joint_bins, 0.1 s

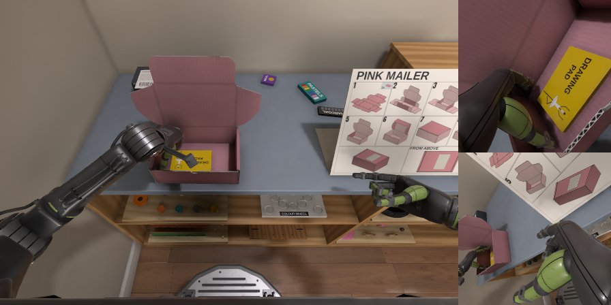R joints -40 44 37 116 113 -60 43, 316 -315 130, 11 99 -12, 83 -16 -53, 72, tips 15 -12 123, 15 106 123, 6 44 75, -10 41 66, -21 39 59. L joints 32 36 -46 115 18 -82 28, 482 176 35, 9 25 -97, -95 32 -1, 96, tips 16 9 124, 21 -103 125, 4 -103 126, -12 -103 122, -27 -99 105. Torso joints 352. Base. Head 0 54. Camera 93 -1 571, 59 0 -81, 0 -100 0

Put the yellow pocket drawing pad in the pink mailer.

128 128 128 128 128 128 128 191 128 128 128 128 128 128 128 128 128 128 128 128 128 128 128 130 127 127 132 129 124 131 251 127 125 128 128 128 128 128 130 128 128 130 128 128 128 128 128 128 128 128 128 128
